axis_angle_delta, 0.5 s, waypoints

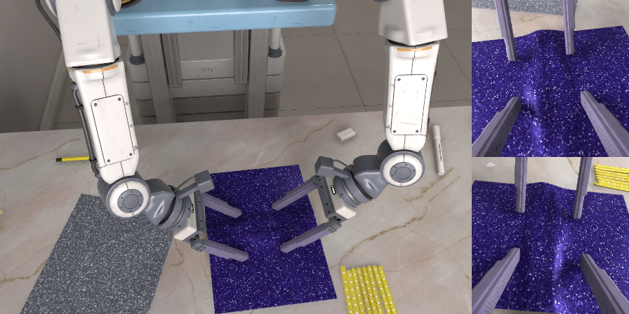R 737 33 779, -3 71 -70, 100 5 0, 80. L 725 121 776, 2 -72 -70, -100 -3 0, 80. Camera 1120 -5 1475, -63 6 -78, 9 100 0

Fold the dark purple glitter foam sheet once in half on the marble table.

right position: -1.0 0.0 -0.9; rotation: -0.22 0.03 -0.97 1.3
left position: 0.0 0.1 -0.6; rotation: 0.98 -0.12 -0.13 0.6
